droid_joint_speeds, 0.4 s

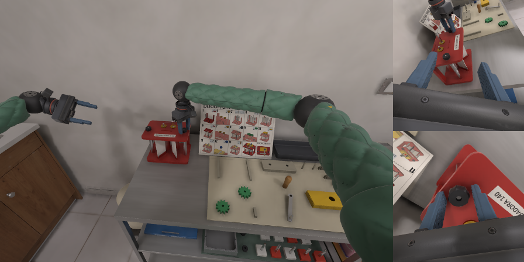R joints 84 32 -88 90 84 -88 -158, 857 -96 1062, 1 0 -100, -58 81 -1, 41. L joints 75 56 -75 82 152 -73 62, 854 301 1198, -11 -95 -31, -79 27 -55, 65. Torso joints 790. Base. Camera 153 -14 1565, 79 -16 -59, -20 -98 0

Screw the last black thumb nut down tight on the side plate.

[0.00, 0.00, 0.00, 0.00, 0.00, 0.00, -0.01, 0.86, 0.00, 0.00, 0.00, 0.00, 0.00, 0.00, 0.00, 0.41, 0.000, 0.000, 0.000, 0.000]
